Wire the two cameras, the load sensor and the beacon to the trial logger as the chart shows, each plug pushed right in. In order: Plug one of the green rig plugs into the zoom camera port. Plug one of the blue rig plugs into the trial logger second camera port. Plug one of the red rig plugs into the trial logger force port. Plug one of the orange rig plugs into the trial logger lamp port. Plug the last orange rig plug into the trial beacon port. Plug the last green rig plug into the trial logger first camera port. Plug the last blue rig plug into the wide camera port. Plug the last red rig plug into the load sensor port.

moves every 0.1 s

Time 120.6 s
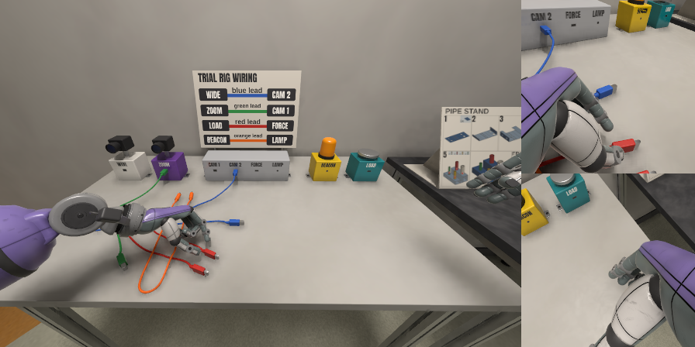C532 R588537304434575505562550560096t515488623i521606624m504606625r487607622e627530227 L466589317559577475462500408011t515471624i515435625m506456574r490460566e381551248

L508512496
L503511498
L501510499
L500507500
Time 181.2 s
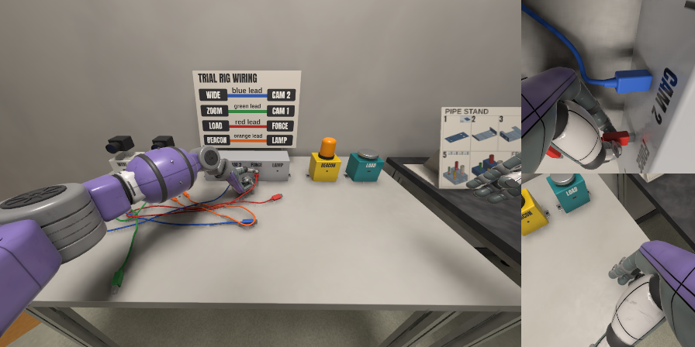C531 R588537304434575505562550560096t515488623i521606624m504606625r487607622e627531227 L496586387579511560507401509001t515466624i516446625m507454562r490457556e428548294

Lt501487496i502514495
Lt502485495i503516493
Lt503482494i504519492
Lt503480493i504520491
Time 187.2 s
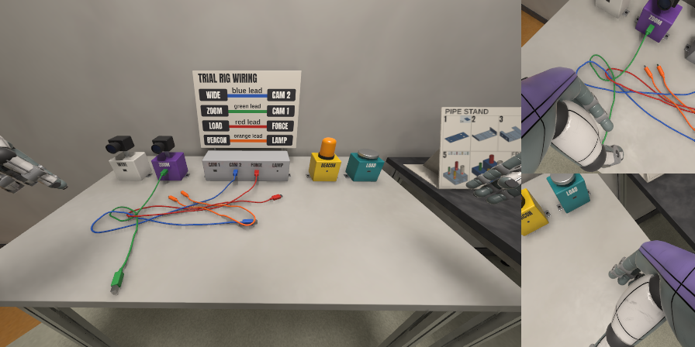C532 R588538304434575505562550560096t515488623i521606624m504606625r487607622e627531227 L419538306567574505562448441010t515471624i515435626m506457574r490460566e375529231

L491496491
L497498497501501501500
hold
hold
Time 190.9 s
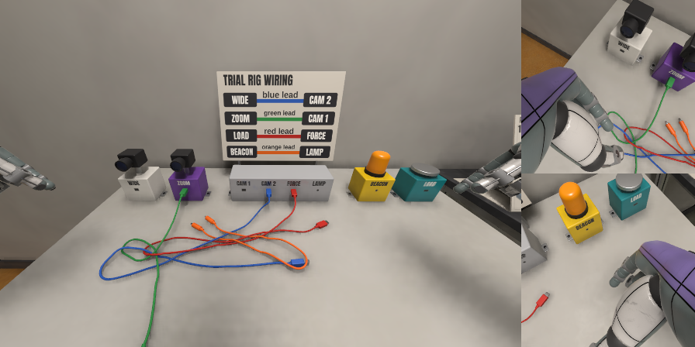C532 R581541306437577505563548562056t515496624i515591625m506543574r490540566e627531230 L417537305566575505561450439010t515471624i515435626m506457574r490460566e375530229

R454521512502498494500t500510499i500487487
R450522513503497494500t500510493i501488484
R450523513503497494500t500512485i501490488
R449523513503497493500t500511484i501490495e485502545
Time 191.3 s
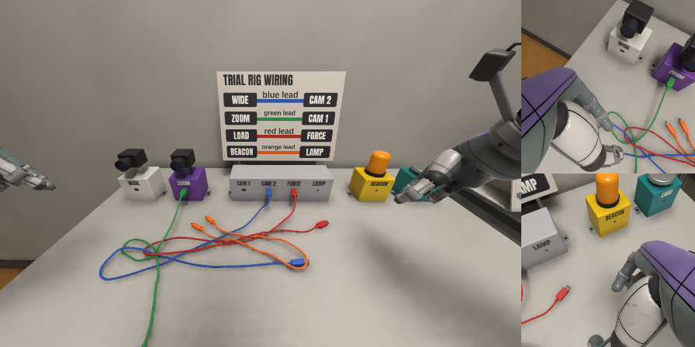C532 R563549311443582506564540566035t516510617i516576608m506543574r490540566e624532244 L417537305566575505561450439010t515471624i515435626m506457574r490460566e375530229

R448523514503497493500t501510489i501490499
R449522513503498494500t501512495
R449524513503498494500t501510498i500495500
R448524513503498493500t501508500i500499500
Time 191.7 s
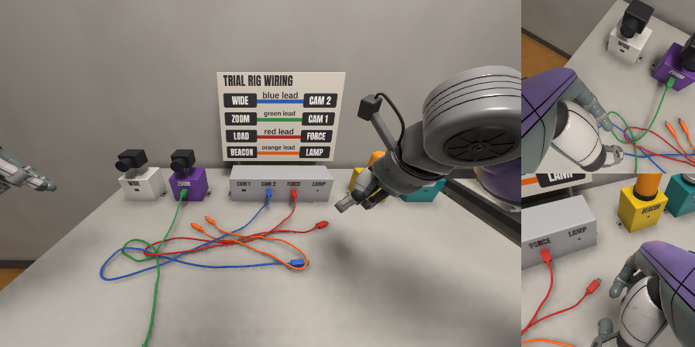C532 R539561317452588507565530570015t517525606i517566608m506543574r490540566e613535265 L417538305566575505561450439010t515471624i515435626m506457574r490460566e375530229

R448524514503497493500t500501499i501495498m500500499r500500499
R449523513503498493500t500497500i500498500m500501500e456504543
R448523513503498493500t500501500e454497539
R450522513503498494500e452493533
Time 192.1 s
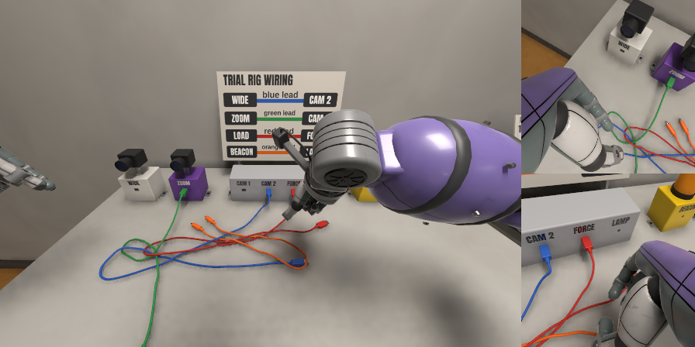C532 R517571323461592509565520573013t517526606i518564608m506544574r490540566e594536284 L417537305566575505561450439010t515471624i515435626m506457574r490460566e375530229

R449523513503498494500t501504500m500500501r500500501e450498529
R448524513503498493500t501504498i501495498m500499500r501500500e445497526
R448524513503498493500t501510496i502489495m500500497r500500497e444494521
R449523513504498494500t500501500i500499500m500501500r500501500e443498516
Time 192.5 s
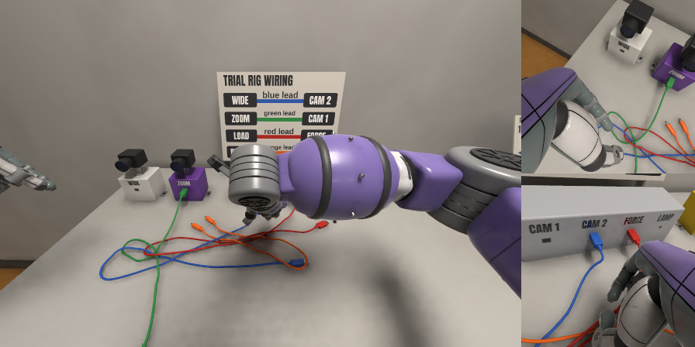C532 R496581329471595512565511576002t518533604i519557605m506543572r490540564e571534296 L417538305566575505561450439010t515471624i515435626m506457574r490460566e375530229

R450522513504498494500t500498502i499505502m500500501r500500501
R453522512503498494500m500500502
R458519511503498495500
R468515508502499496500
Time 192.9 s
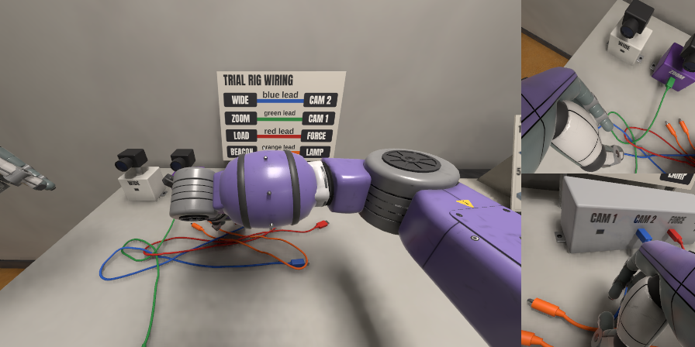C532 R477590333478596516563502578009t518530606i518564607m506543574r490540566e548536299 L417538305566575505561450439010t515471624i515435626m506457574r490460566e375530229

R478511506
R489505503501500499500
hold
R500500501
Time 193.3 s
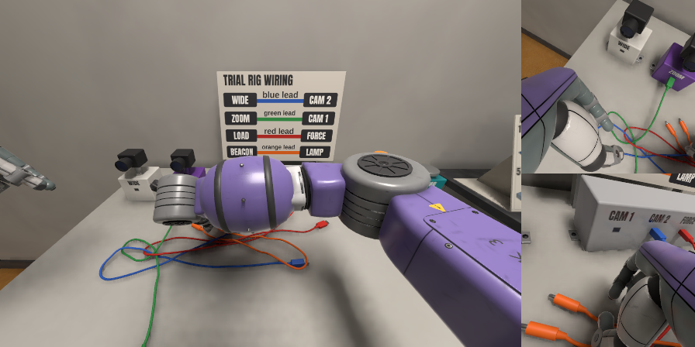C532 R473591335480597517563500578009t518530606i518564607m506544574r490540566e541538298 L417537305566575505561450439010t515471624i515435626m506457574r490460566e375530229

hold
R500500500
R499500500
R495501504
R490502508
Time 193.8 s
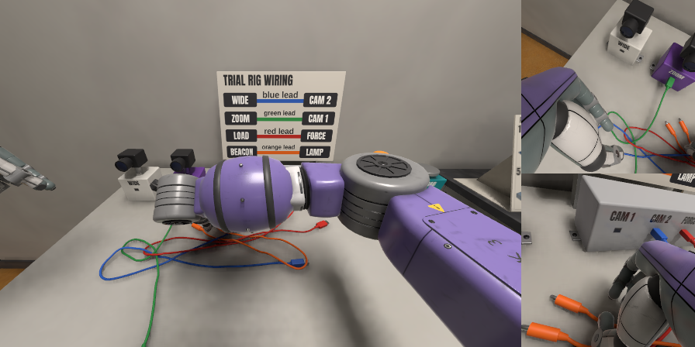C532 R472592335480597517563500578009t518530606i518564607m506544574r490540566e540538298 L417537305566575505561450439010t515471624i515435626m506457574r490460566e375530229

R487503510
R486504511
R487507510
R489510509e487512497
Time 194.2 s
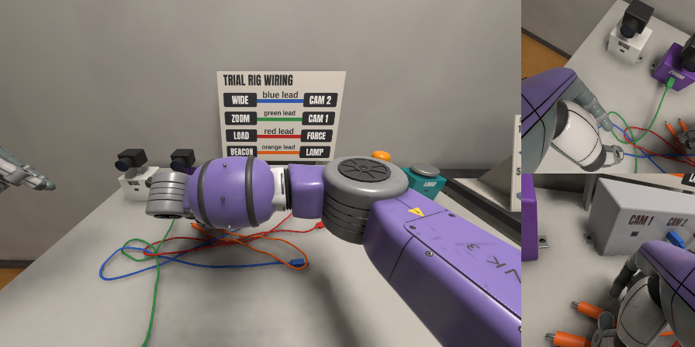C532 R467593339480597516563500578009t518530606i518564607m506544574r490540566e533539297 L417538305566575505561450439010t515471624i515435626m506457574r490460566e375530229

R493512506e493516497
R497512502e498515498
R500510500
R500508500
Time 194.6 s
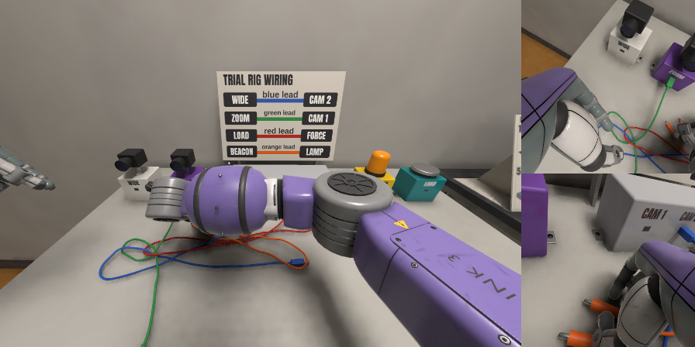C531 R465597341480597517563500578009t518530606i518564607m506544574r490540566e531544296 L417537305566575505561450439010t515471624i515435626m506457574r490460566e375530229

Rt499505500i500495500
R499508500
Rt499504501i501495500
R500508499500500499500i501495500
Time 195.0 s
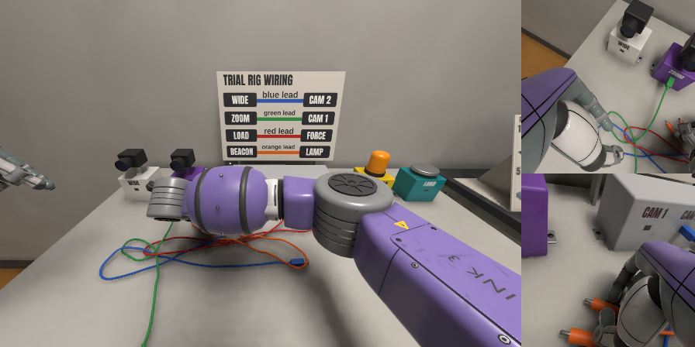C531 R465597342479596516563501578003t518534606i518560608m506543574r490540566e531544296 L417537305566575505561450439010t515471624i515435626m506457574r490460566e375530229

Ri501495500
Rt499498500i500499500
R500507500t499501498i500497497m500500499r500500499
Rt499505497i501495496m500500497r500500497
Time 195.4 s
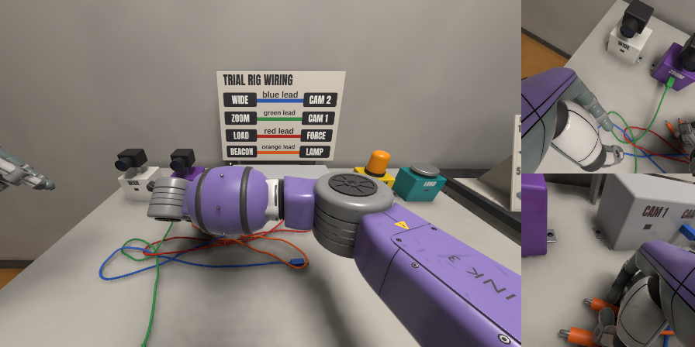C531 R465597341479596516563501578002t519534606i519558608m506543574r490540566e532544296 L417537305566575505561450439010t515471624i515435626m506457574r490460566e375530229

Rt499507497i501493496
Rm500500497r500500497
R500504499t499507497i501491495m500500497r500500497
R500501499i502491495m500500497r500500497
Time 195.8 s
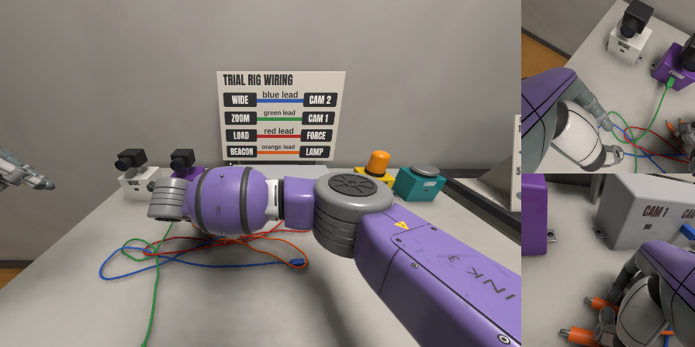C531 R465598341479596516563501578001t519535605i518558608m506544570r490540562e532544296 L417537305566575505561450439010t515471624i515435626m506457574r490460566e375530229

R500494500m500500497r500500497
R500486500
R500475500t500508496m500500497r500501497
R500466500
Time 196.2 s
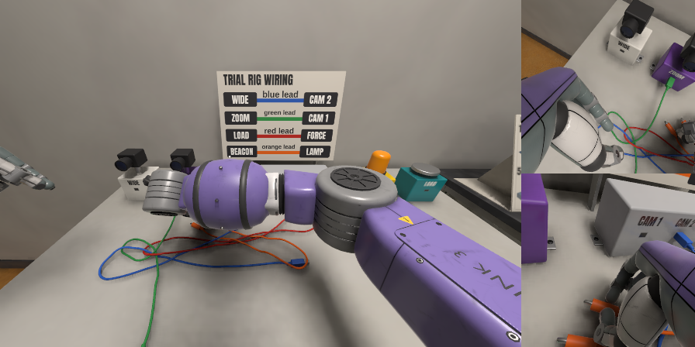C532 R465594341480597516563501578002t518534606i519558608m506544567r490540559e532541296 L417537305566575505561450439010t515471624i515435626m506457574r490460566e375530229

R500468500m500500497
R500477500m500501498r500501499
R500489500
hold
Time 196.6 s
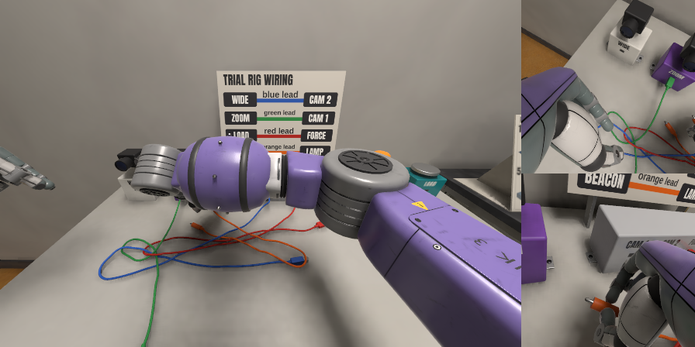C532 R465582341480597516563500578002t518534606i519558608m506544563r490542556e532535297 L417537305566575505561450439010t515471624i515435626m506457574r490460566e375530229

Rm500501499r499501499
hold
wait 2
R511496499499503501500
R523491497498508502500e520492503
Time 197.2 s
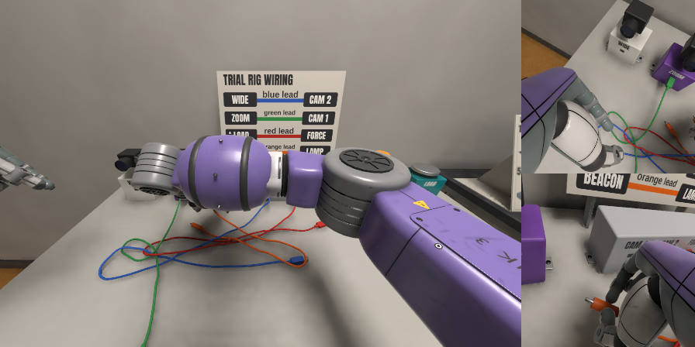C532 R466581341480597516564501577002t518534606i519558608m506545563r489543555e533535297 L417537305566575505561450439010t515471624i515435626m506457574r490460566e375530229

R536486496497512503500e528484504
R544484496497515503500e533476503
R549484496496516503500e537469500
R552483496496517504500e540465496 Le500499499
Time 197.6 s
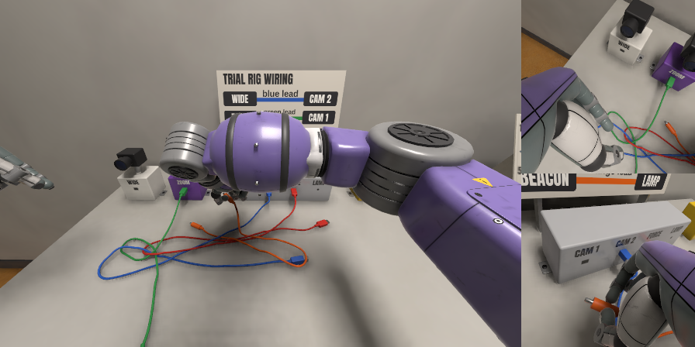C532 R483575339478596517578507562002t518534606i519558608m506545563r489543555e547526298 L417537305566575505561450439010t515471624i515435626m506457574r490460566e375530229

R553483496496517505500e541472494
R553488496496517504500e540479492
R553492498496517504500e539479489
R554497499497517505500e540483487
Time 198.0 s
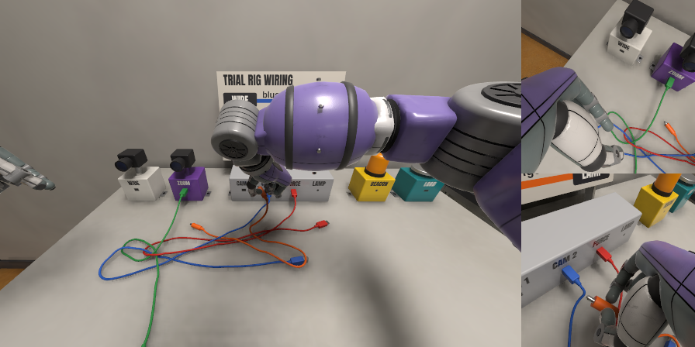C532 R505570338476595518590515541002t518534606i519557608m506545563r489543555e564515295 L417537305566575505561450439010t515471624i515435626m506457574r490460566e375530229

R554505501498517505500e542496487
R552511503498517505500e538504488
R550516504498517505500e536510488
R550519505498517505500
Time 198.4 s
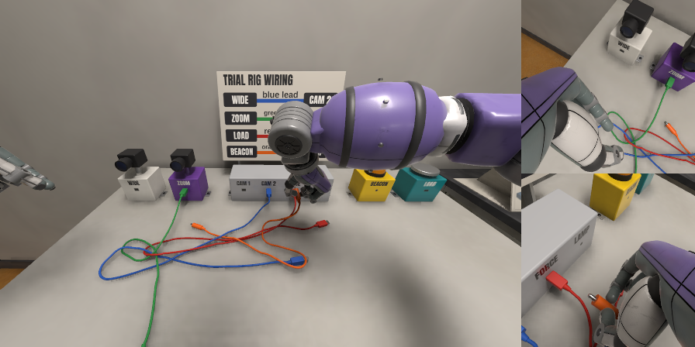C532 R528574339473594522596524517002t518534606i519557608m506545563r489543555e581516289 L417537305566575505561450439010t515471624i515435626m506457574r490460566e375530229

R549521506499517505500
R548521506499517505500t502509496i501492496
R544519505500515504500
R538518504500513504500
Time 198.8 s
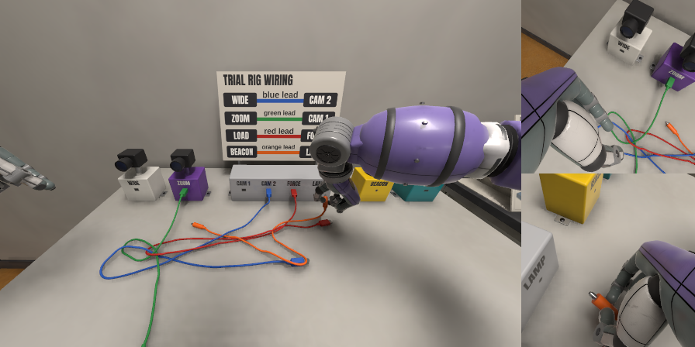C532 R547582342472592528595531494002t519534606i519558608m506545563r489543555e594522284 L417537305566575505561450439010t515471624i515435626m506457574r490460566e375530229

R529514504501510503500
R520509503501507502500
R509502503500503505500
R500497503499499509500
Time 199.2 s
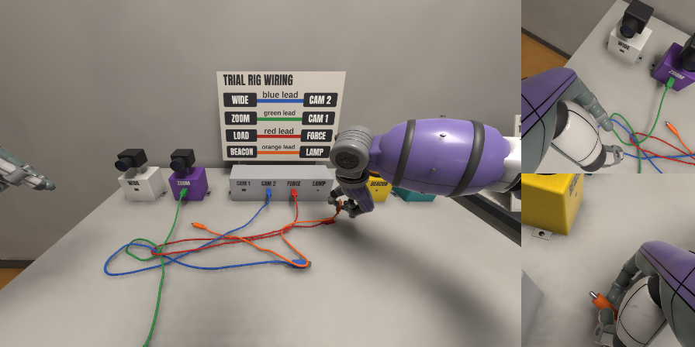C532 R556586343470590531592536484002t519534606i518558608m506545563r489543555e599526280 L417537305566575505561450439010t515471624i515435626m506457574r490460566e375530229

R494493503499496512500
R492492503499495515500
R490495505499494518500
R489500506498494519500
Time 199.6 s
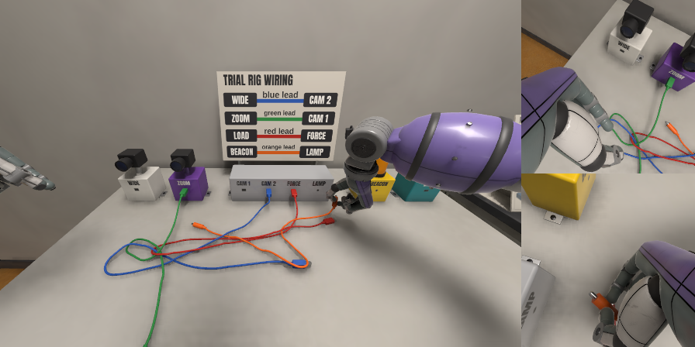C532 R552583345449582527583555489002t519534606i518558608m506545563r489543555e603527277 L417537305566575505561450439010t515471624i515435626m506457574r490460566e375530229

R490505506498494518500
R491508505499494517500
R493509504499495514500
R495508503499496510500
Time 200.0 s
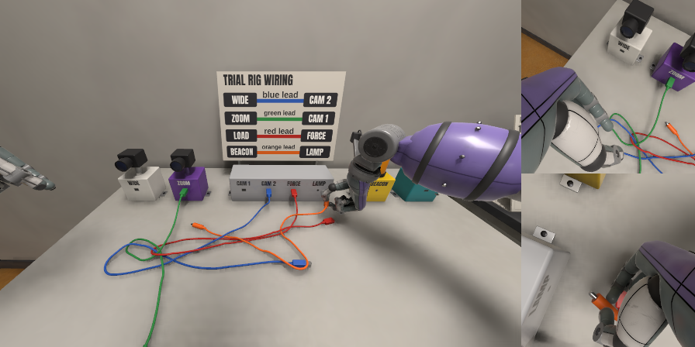C532 R548585346431569521570572493002t519534606i518558608m506545563r489543555e605532275 L417537305566575505561450439010t515471624i515435626m506457574r490460566e375530229

R497505502500497506500
hold
hold
hold
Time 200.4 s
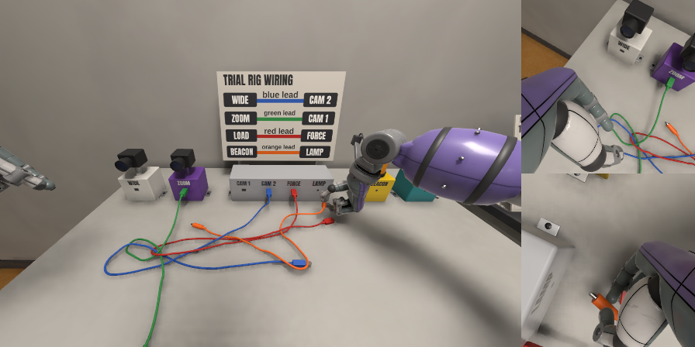C532 R547587347425564518564576495002t519534606i518558608m506545563r489543555e605534275 L417537305566575505561450439010t515471624i515435626m506457574r490460566e375530229

R500500503498496500500
R500500507497491500500
R500500509497488499500
R500500509497488499500
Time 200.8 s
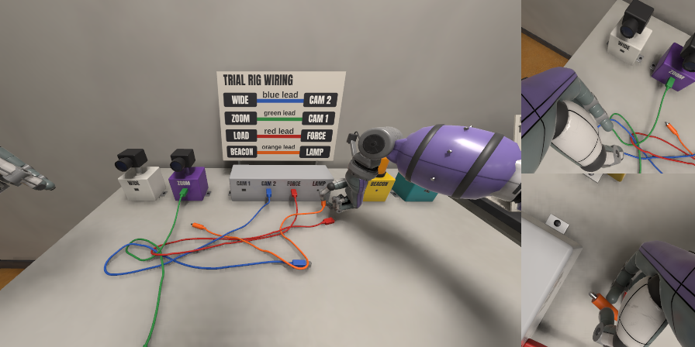C532 R547587349424564510565576499002t519534606i518558608m506545563r489543555e602534278 L417537305566575505561450439010t515471624i515435626m506457574r490460566e375530229

R500500509497488499500
R500500509497488499500
R500499509497488499500
R500499509497489499500
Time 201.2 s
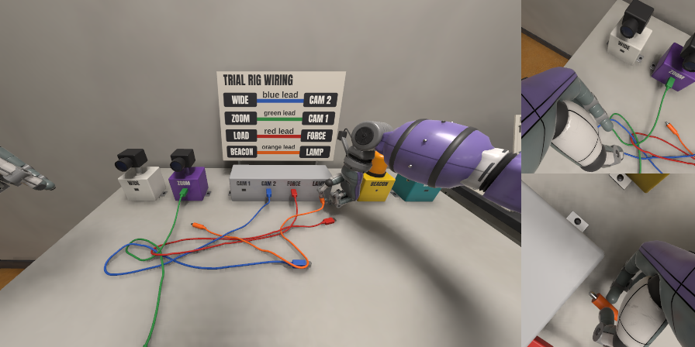C532 R547587352425566491565576508002t519534606i518558608m506545563r489543555e595534284 L417537305566575505561450439010t515471624i515435626m506457574r490460566e375530229

hold
R499500502499498500500
R500500500
hold
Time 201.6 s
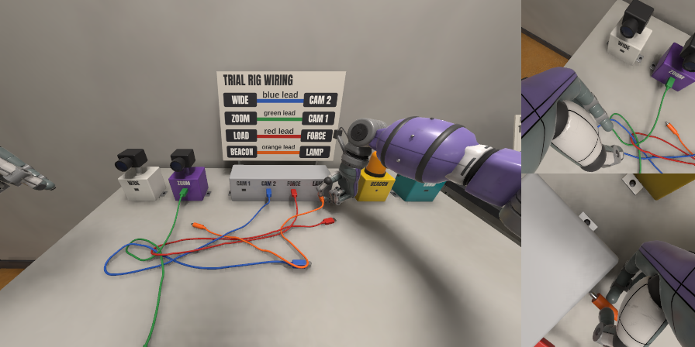C532 R547587353426565485565576510002t519534606i518558608m506545563r489543555e592534286 L417537305566575505561450439010t515471624i515435626m506457574r490460566e375530229

R500500498
R500500486
R500500472
R501500465
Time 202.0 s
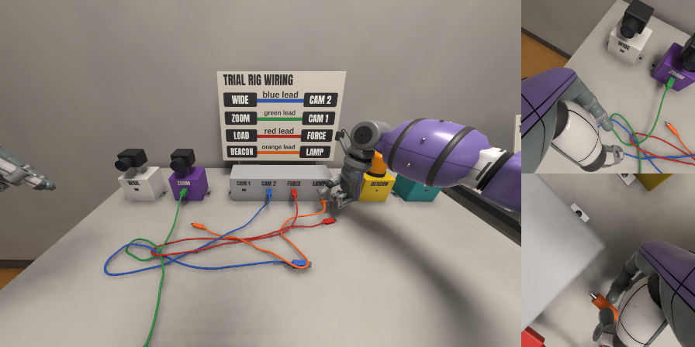C532 R547587349426566486565575510002t519534606i518558608m506545563r489543555e597534282 L417537305566575505561450439010t515471624i515435626m506457574r490460566e375530229

R501500466
R500500479
R500500492
hold
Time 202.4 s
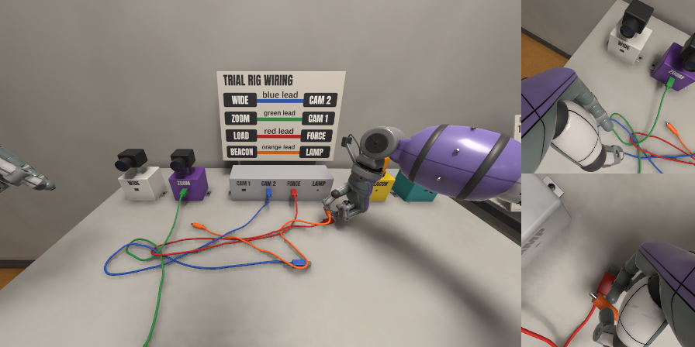C531 R547587338426566486565575510002t519534606i518558608m506545563r489543555e604535277 L417537305566575505561450439010t515471624i515435626m506457574r490460566e375530229

hold
R500500506
R500500511
R499500513
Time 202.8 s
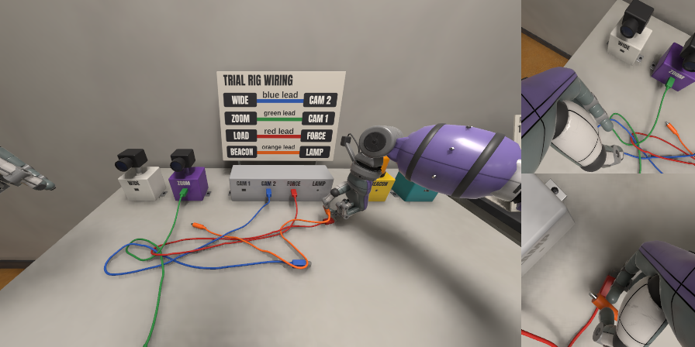C531 R547587340426565486565576510002t519534606i518558608m506545563r489543555e602535278 L417537305566575505561450439010t515471624i515435626m506457574r490460566e375530229

R500500513
R500500513t500509495
R500501512
R499501513e489497509
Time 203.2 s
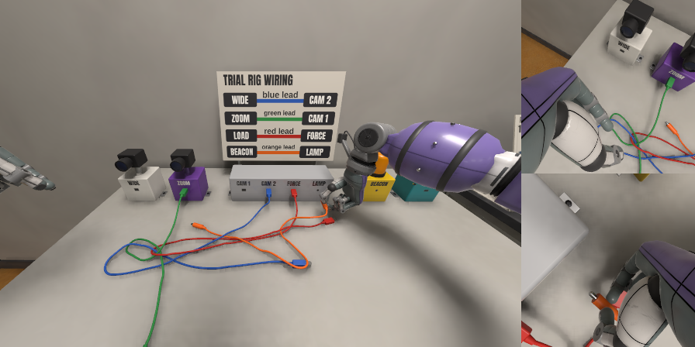C532 R547587346426565485565576510002t519534606i518558608m506545563r489543555e598535282 L417537305566575505561450439010t515471624i515435626m506457574r490460566e375530229

R500500513
R500499513
R500500512
R499500513
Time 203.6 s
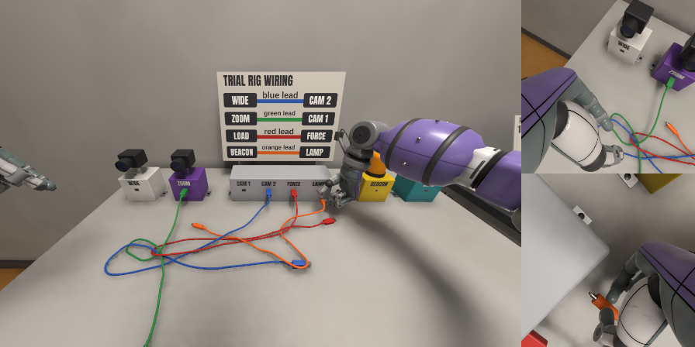C532 R547587351426565485565576510002t519534606i518558608m506545563r489543555e593534285 L417538305566575505561450439010t515471624i515435626m506457574r490460566e375530229

R499500513
R500500510
R500500506
R500500504
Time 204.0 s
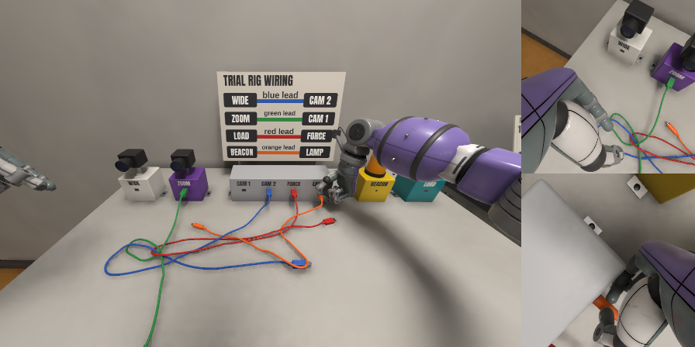C532 R547587355426565485565576510002t519534606i518558608m506545563r489543555e589535288 L417538305566575505561450439010t515471624i515435626m506457574r490460566e375530229

R500500504
R501500504499499500500
R501499504499498500500
R500499503499498500500
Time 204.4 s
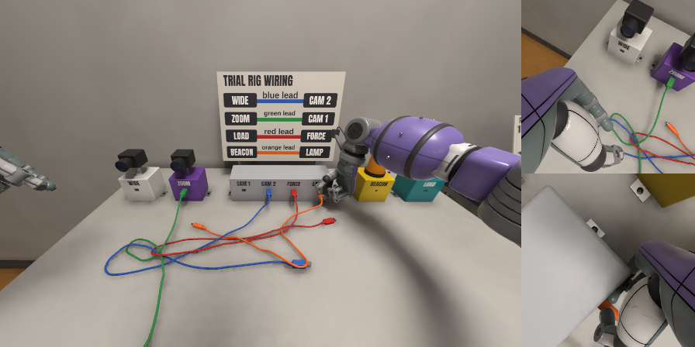C531 R547587357426565484565576510002t518534606i518558608m506545563r489543555e587535289 L417538305566575505561450439010t515471624i515435626m506457574r490460566e375530229

hold
hold
hold
R500499503t502514492i503486491m500499501r500500501
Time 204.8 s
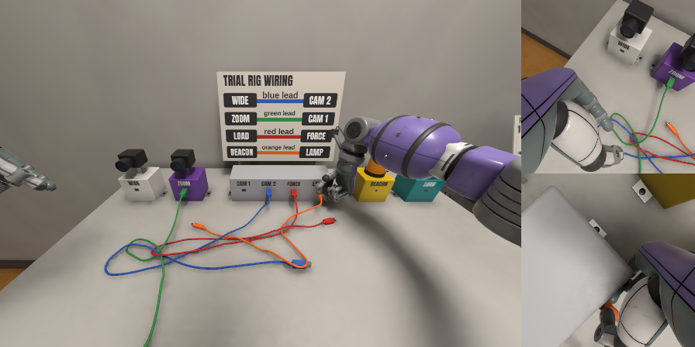C531 R547587357426565483565576510002t518534606i518558608m506545563r489543555e586535290 L417538305566575505561450439010t515471624i515435626m506457574r490460566e375530229

R499499505t502520487i504481486
R499498506i505480486
R499498506t503521486i505479485
R499498507m500501499
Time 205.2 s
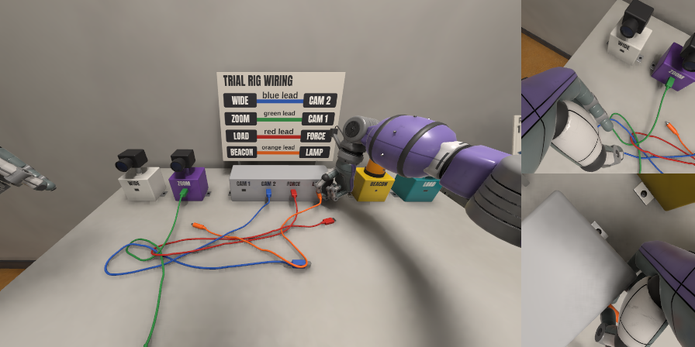C531 R546587358426565482565576510001t517535606i518558609m506545563r489543556e584535291 L417538305566575505561450439010t515471624i515435626m506457574r490460566e375530229

R499498507r500500499
R498498507
R497499506t502513493i503485491
Rt502514493
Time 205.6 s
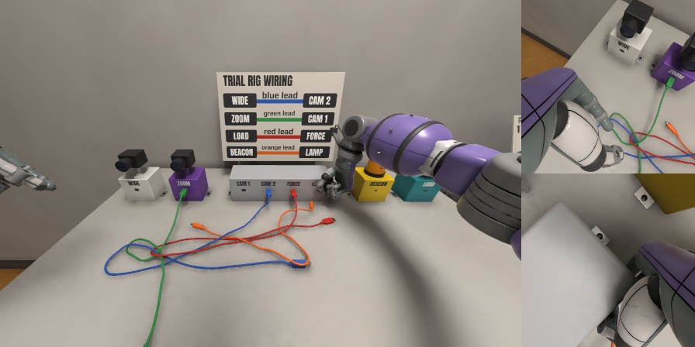C531 R547587360426565483565576508000t518543603i519552605m506545562r489543555e582535292 L417538305566575505561450439010t515471624i515435626m506457574r490460566e375530229

Rt502514492i503484490
Rt502515491i504483489
Ri504482488
R499501501500500500500t503515490
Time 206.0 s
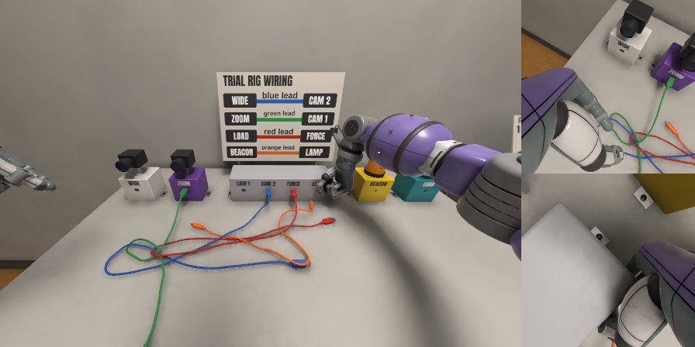C531 R547587360426565484565576507000t518543604i519551607m506545562r489543555e582535292 L417538305566575505561450439010t515471624i515435626m506457574r490460566e375530229

hold
Rt503515489i504483487
Ri504484487
hold
R498499501501499499500t502513489i504486488
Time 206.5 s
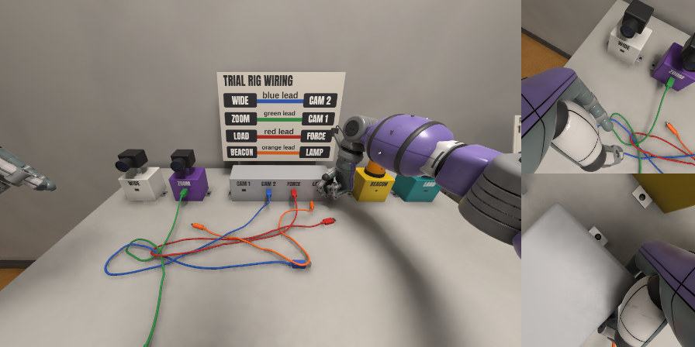C531 R547587360426565484565576507000t518543604i519551607m506545562r489543555e582535291 L417538305566575505561450439010t515471624i515435626m506457574r490460566e375530229

R498497498503500494500t501504495i502495494m500498503r501499503
R497494494505501488500t500491501i500509500m500497506r500499506
R496490491509502484500t499484503i498517503m500497509r500498509
R494488489512502480500i496517503m500499507r500498507
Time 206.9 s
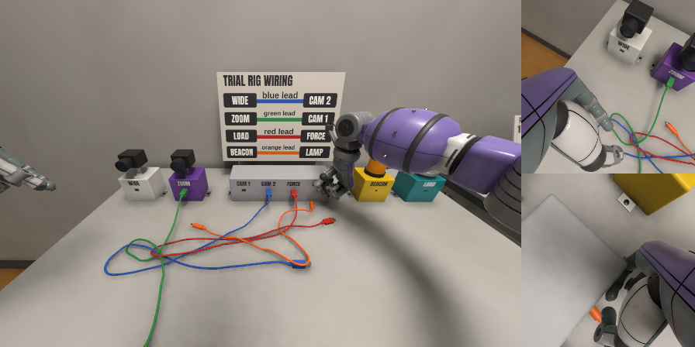C532 R547585357439579493578561510006t518531605i520563608m506542570r490541563e587531289 L417538305566575505561450439010t515471624i515435626m506457574r490460566e375530229

R495492484514503477500i497509502m500501506
R496493481517502477500i499501500r500500502
R495498481520501477500t500501500i499498500
R495504483521500479500i500497500
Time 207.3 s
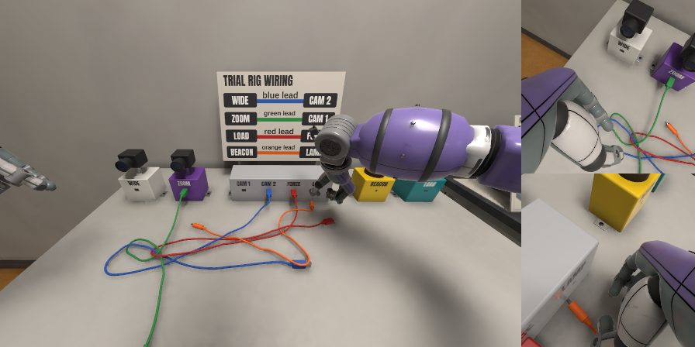C531 R546583350469593519594528520013t517527606i518567608m506543574r490540566e591524286 L417538305566575505561450439010t515471624i515435626m506457574r490460566e375530229

R495509488519498482500
R497511492517497485500
R497510495514497488500
R498507496511498492500t500501501i500499500
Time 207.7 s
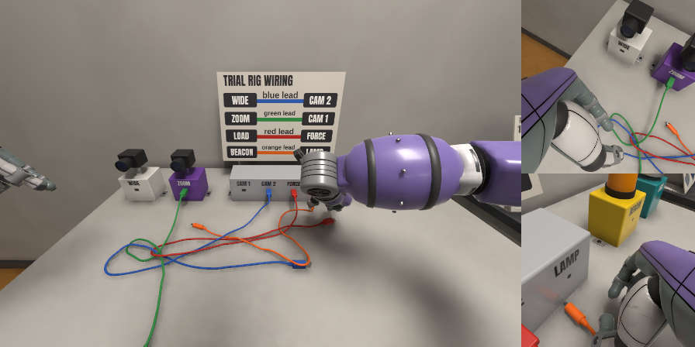C532 R545587348485591538596504527012t517528606i518566608m506543574r490540566e590525286 L417538305566575505561450439010t515471624i515435626m506457574r490460566e375530229

R498504498
Rt500502500
R500501500500500500500t500501500
hold
